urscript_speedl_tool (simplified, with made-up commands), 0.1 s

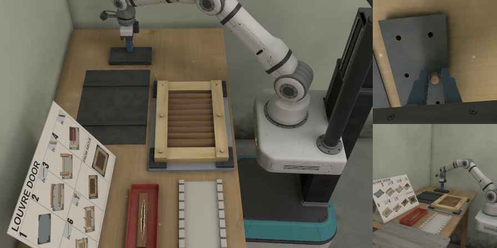R -232 1146 1416, 1 100 0, 0 0 100, 19. Base. Camera 1175, 0 75 66, 100 0 0

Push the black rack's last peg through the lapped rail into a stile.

speedl(in_tool([0.000, 0.000, 0.000, 0.00, 0.00, 0.00]), a=5)
rq_move(254)
set_base([0.000, 0.000, 0.00])
